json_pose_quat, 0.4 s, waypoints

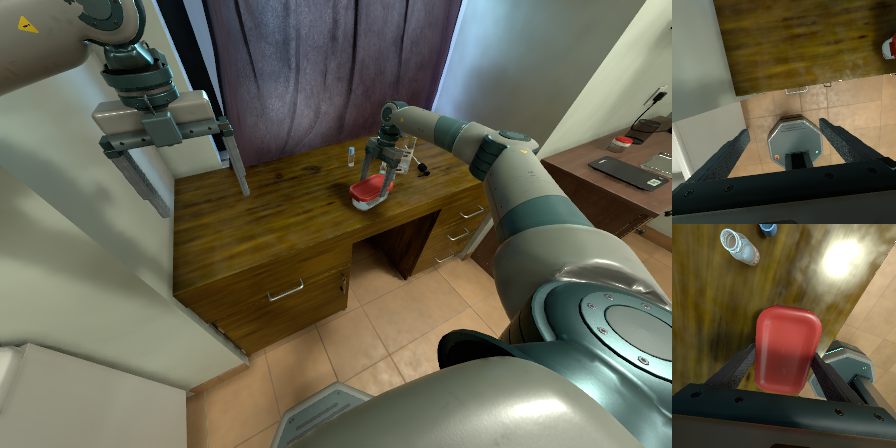R 690 -464 828, -5 22 -97, -98 -21 0, 97. L 520 40 1084, 0 0 -100, 0 -100 0, 128. Camera 127 -36 1351, 62 -30 -73, -44 -90 0
{"right": {"position": [0.690, -0.464, 0.828], "rotation": [0.071, -0.771, 0.626, 0.088], "gripper": 0.097}, "left": {"position": [0.520, 0.040, 1.084], "rotation": [0.001, -1.000, 0.000, 0.000], "gripper": 0.128}}

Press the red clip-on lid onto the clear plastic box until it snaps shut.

{"right": {"position": [0.690, -0.464, 0.817], "rotation": [0.068, -0.772, 0.627, 0.081], "gripper": 0.087}, "left": {"position": [0.521, 0.039, 1.084]}}
